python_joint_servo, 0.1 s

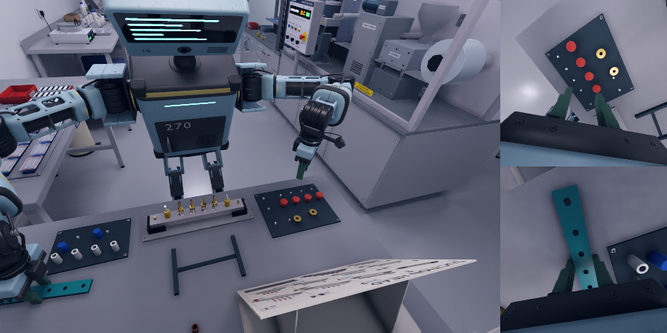R joints 118 58 -107 80 -87 75 -61, 549 -443 12, 0 -1 -100, -99 13 0, 33. L joints 131 66 -96 118 -81 94 -82, 432 319 152, -1 0 -100, 71 -70 -1, 42. Torso joints 408. Base. Camera 947 -57 657, -73 27 -63, 30 95 6
right.servo_j([2.063, 1.021, -1.865, 1.399, -1.514, 1.313, -1.066])
right.gripper.move(0.033)
left.servo_j([2.287, 1.145, -1.684, 2.059, -1.418, 1.634, -1.437])
left.gripper.move(0.042)
torso.move(0.408)
base.move(0.000, 0.000, 0.000)

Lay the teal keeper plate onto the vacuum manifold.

right.servo_j([2.083, 1.030, -1.857, 1.418, -1.513, 1.339, -1.058])
right.gripper.move(0.000)
left.servo_j([2.288, 1.146, -1.684, 2.060, -1.418, 1.634, -1.437])
